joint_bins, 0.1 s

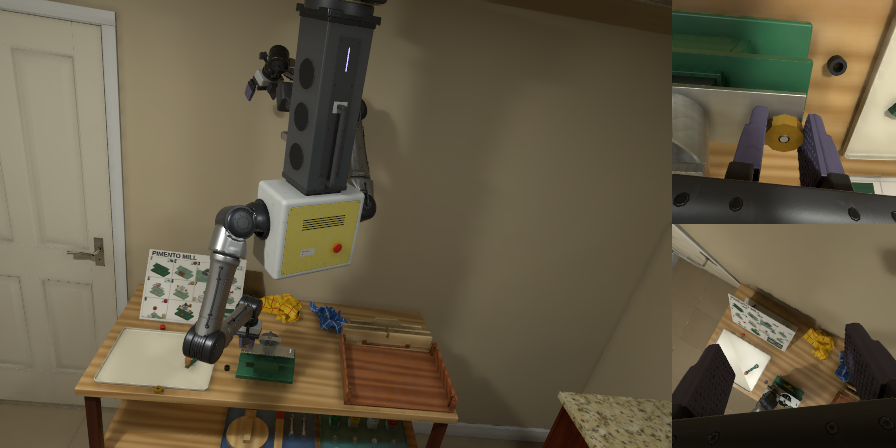R joints 142 14 -85 78 -75 99 58, 450 -9 997, 58 5 -81, 14 -99 4, 94. L joints -25 23 -45 117 -2 -84 11, 120 120 122, 0 0 -100, 63 78 0, 29. Torso joints 774. Base. Camera -1129 753 1315, 72 -55 -42, -54 -82 16

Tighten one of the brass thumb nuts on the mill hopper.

128 128 128 128 128 128 128 255 140 136 113 128 133 128 97 0 128 128 128 128
